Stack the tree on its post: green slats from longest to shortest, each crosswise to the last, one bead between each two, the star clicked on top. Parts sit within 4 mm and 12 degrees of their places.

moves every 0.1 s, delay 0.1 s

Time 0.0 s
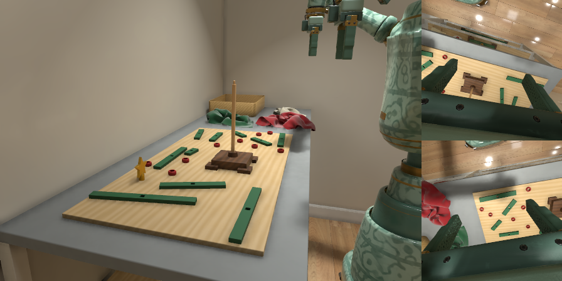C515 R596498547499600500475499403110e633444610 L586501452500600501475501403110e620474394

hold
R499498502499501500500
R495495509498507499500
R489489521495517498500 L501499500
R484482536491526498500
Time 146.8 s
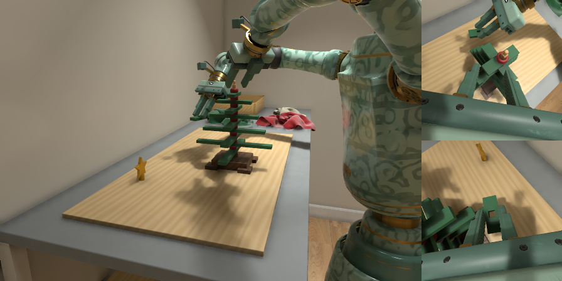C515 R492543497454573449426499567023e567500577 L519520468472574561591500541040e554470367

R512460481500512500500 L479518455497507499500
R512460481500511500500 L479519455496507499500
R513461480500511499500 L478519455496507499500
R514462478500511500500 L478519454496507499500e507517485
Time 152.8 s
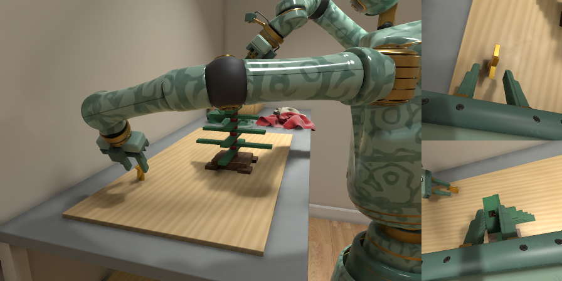C515 R519513479435573521530500595023e590458530 L454573448517582555596500471040e509512389

R500506501 L503502509
R501506500 L502501506
R501505500500501500500 L501501503500501500500
R501504500 L501500501
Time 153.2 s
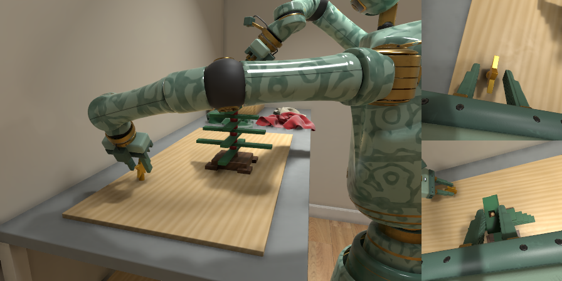C515 R519515480435573521531500595023e589459530 L455575451517582555596500470040e509512391

R500504500
R500503500
R501503500
hold
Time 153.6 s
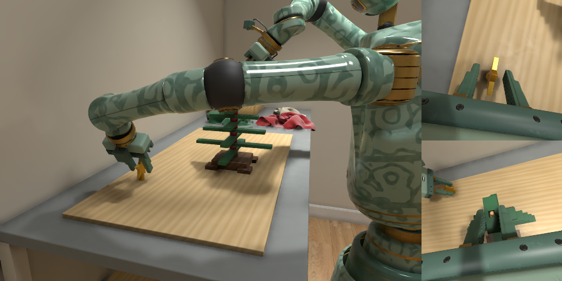C515 R518517480435573521531500595023e588460530 L455575452517582555595500470040e509512391

hold
hold
R501502499 L501499499500499500460
R501504499
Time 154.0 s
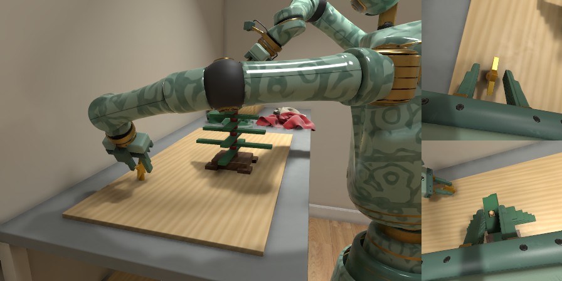C515 R519518480435573521531500595023e588460530 L455575452517582555595500470038e509512391

R501503500
R500502500500499500517 L500500500
hold
R501500500500500500500
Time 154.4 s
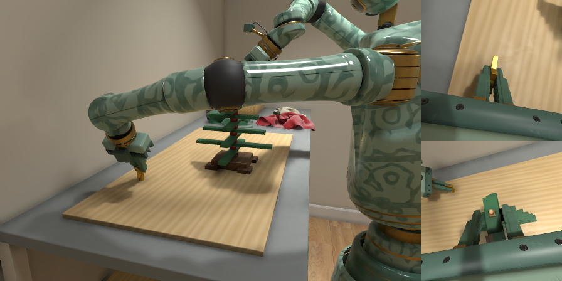C515 R518519480435573521531500595040e587461530 L455574451517582555596500471007e509512390

R501499500
hold
L500498500
R501499500 L500496500
R504496499 L500492500
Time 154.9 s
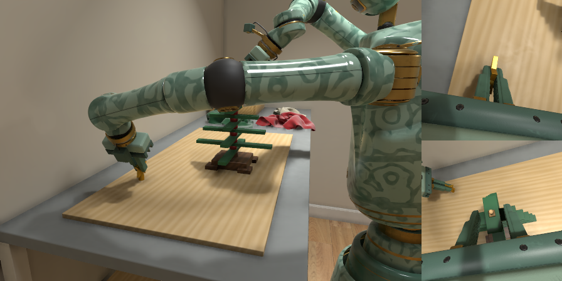C515 R519519480435573521531500595040e588461530 L455574451517582555596500471007e509512390

R508492498 L501488500
R512488496 L502484501
R516486497 L505481503
R515490506 L512472506
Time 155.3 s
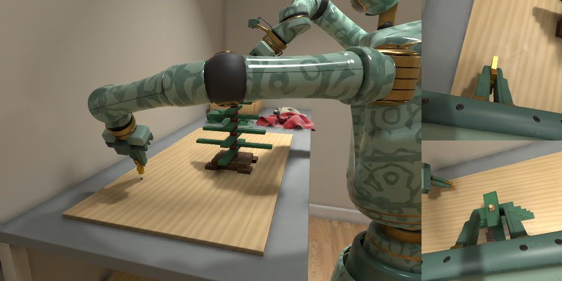C515 R522515479435573521531500595040e589458530 L456569452517582555596500471007e509510389

R513495518500499500500 L519462509
R511498529 L525457511e507474481
R510500536500498500500 L528456513e508473484
R509501539 L529456514
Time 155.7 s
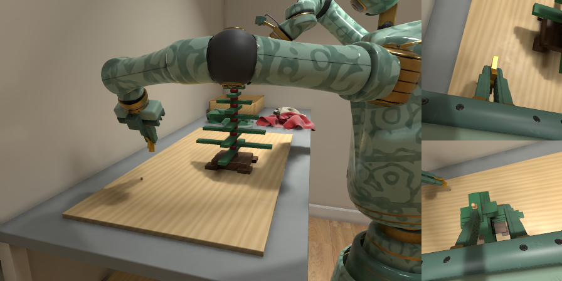C515 R528513488434573520529500596040e595456538 L464552456516582555596501471007e511501382

R508502541500498499500 L530457514501501499500
R507502541 L531458514
R507503540500499500500 L531458514
R507503539500498500500 L531459514
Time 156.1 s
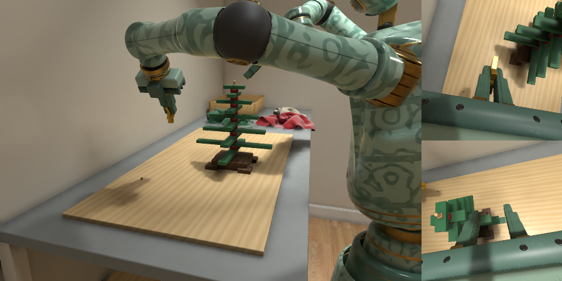C515 R531514507434573518527500596040e605460554 L478534461517582555595501470007e515491376

R507502540e528511528 L532459515
R507502540500499500500e529511525 L532459516
R507503541500498500500e530515525 L534460515
R506503541500498500500 L535463516
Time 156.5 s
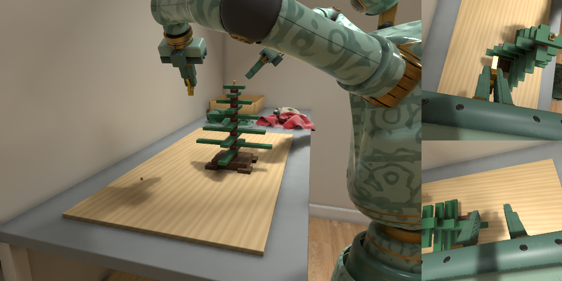C515 R534516527434573516523500597040e621468570 L493514468517582554595500470007e518481376

R505502540500498500500 L535466517
R505502537 L536477516
R505502532500499500500 L534489515e504490503
R504502522 L523501510501501500500e502495502
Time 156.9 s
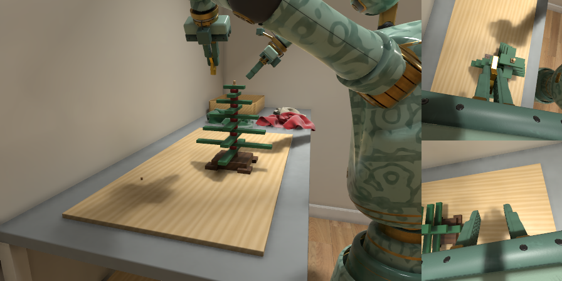C515 R536517542433573514521500598040e630474576 L507504475517582554595500470007e520476378

R502501513 L513508505
R500500506 L505506502
hold
R501499500
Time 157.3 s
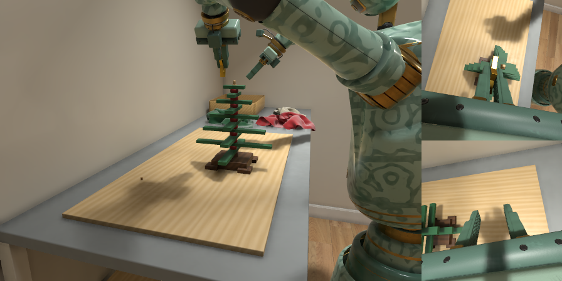C515 R537518547433573514521500598040e635477579 L512506477517582555595500469007e520475378

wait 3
L500500499
hold
hold
L501500499
hold
hold
L501499500
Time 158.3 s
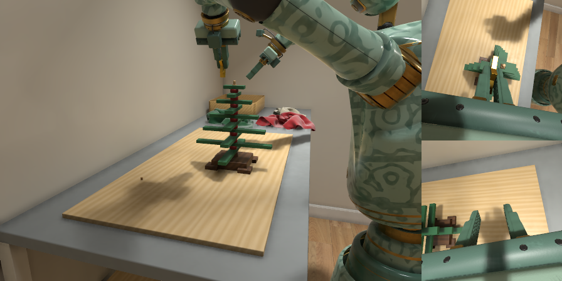C515 R537517547433573514521500598040e635477579 L512507477517582555595500469007e520475378

L504499502
L506500503
L506500502
L505499502
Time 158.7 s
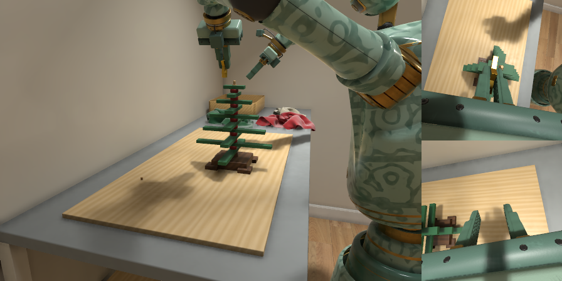C515 R537517547433573514521500598040e635477579 L514507478517582554595500469007e520475378

L505499502
L505500503
L506500503
L506501502
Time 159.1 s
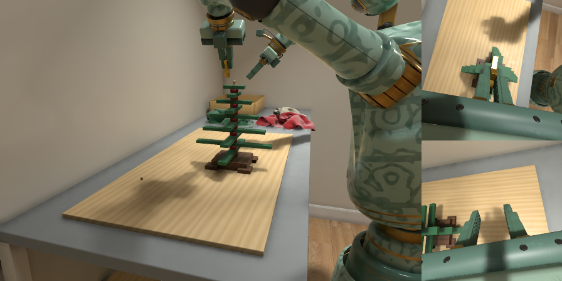C515 R537517547433573514521500598040e635477579 L516507479517582554595500469007e520474379

L505501502
L505500502
L506500502
L506500503
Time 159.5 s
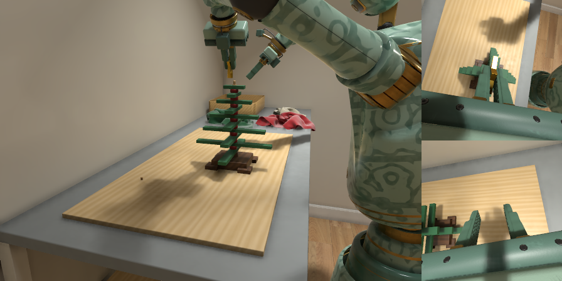C515 R537517547433573514521500598040e635477579 L518507480517582554595500469007e520474379

L505501503
L505502502
L505502501
L504502501
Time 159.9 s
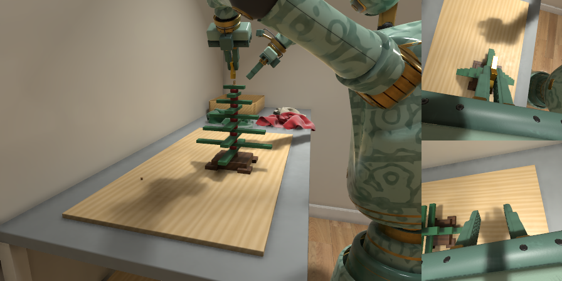C515 R537517547433573514521500598040e635477579 L520508481517582554595500469007e520474380

L504503501
L502505501
L501505500
L500505500
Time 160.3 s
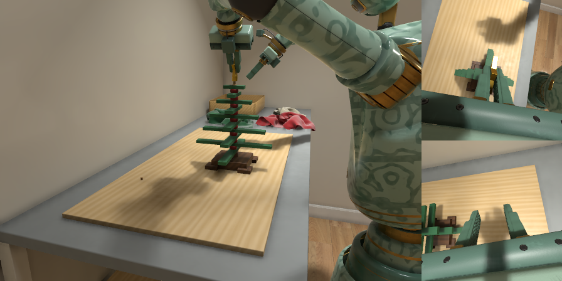C515 R537517547433573514521500598040e635477579 L521510481517582554595500469007e520475380

L500506500
L501505500
L501503499500499500500
L501503500
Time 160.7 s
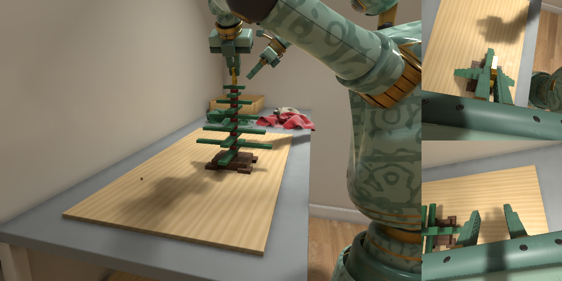C515 R537517547433573514521500598040e635477579 L521512481517582554595500469007e519475380

L501504500
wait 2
L501504500500500499532
L501503500
hold
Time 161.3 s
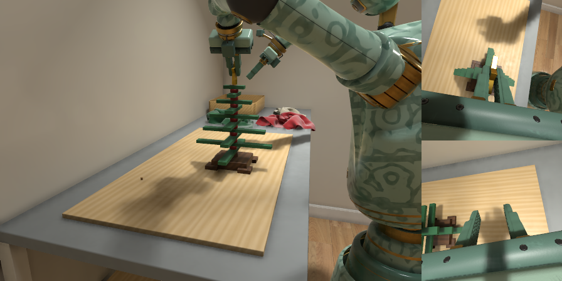C515 R537518547433573514521500598040e635477579 L521513481518582554595500470025e519476380

L501497500
hold
L500498499
L498495495
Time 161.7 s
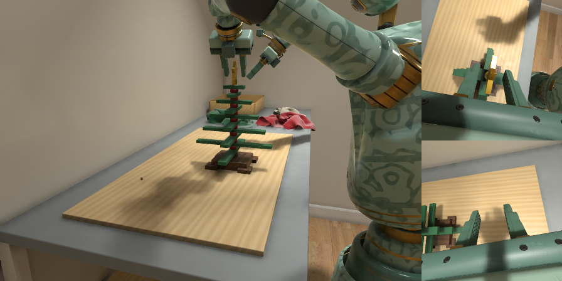C515 R537517547433573514521500598040e635477579 L521513481518582555595499470039e519476380

L497490490
L495484480
L492481469
L489483461e512503471
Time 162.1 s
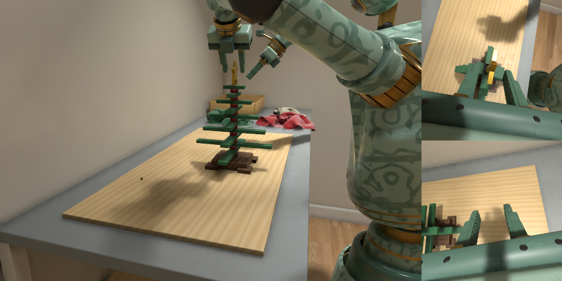C515 R537517547433573514521500598040e635477579 L519507475518582555595500470039e522476373

L487486458e513505471
L488488458e512508473
L489490461e511509476
L492493472
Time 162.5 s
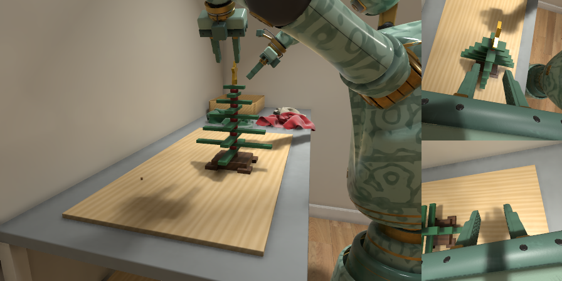C515 R537517547433573514521500598040e635477579 L514502459518582555595500470039e526479363

L495497483
L498499492
hold
L500499499
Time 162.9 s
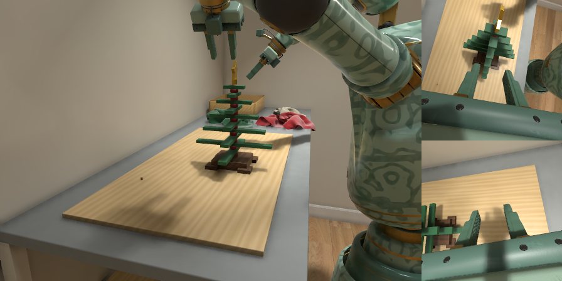C515 R537518547433573514521500598040e635477579 L511500451518582555595500470039e528481358

hold
hold
hold
hold
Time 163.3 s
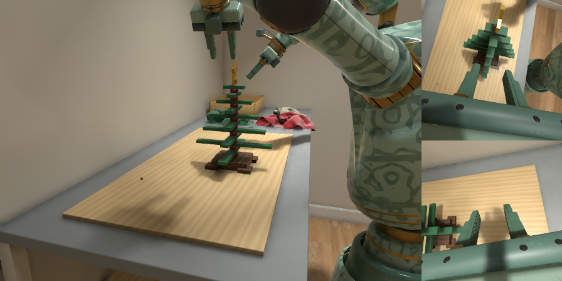C515 R537517547433573514521500598040e635477579 L511500450518582555595500470039e528481358

hold
hold
hold
hold
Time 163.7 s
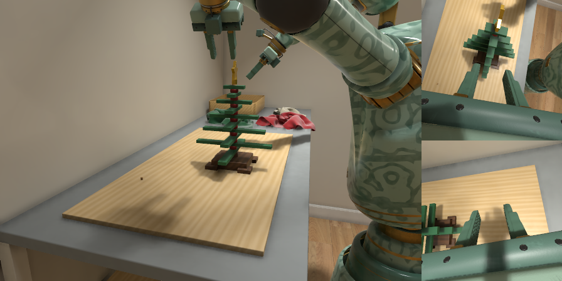C515 R537517547433573514521500598040e635477579 L511500450518582555595500470039e528481358

hold
